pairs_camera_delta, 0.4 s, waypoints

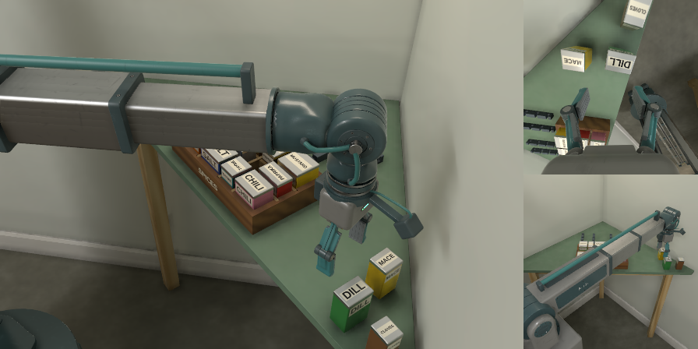R 120 114 767, 2 75 66, -66 51 -55, 70. Camera 711, 0 -75 -66

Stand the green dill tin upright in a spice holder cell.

position x=+17 y=+31 z=-21 rotation rx=+0.0 ry=+8.7 rz=+9.4
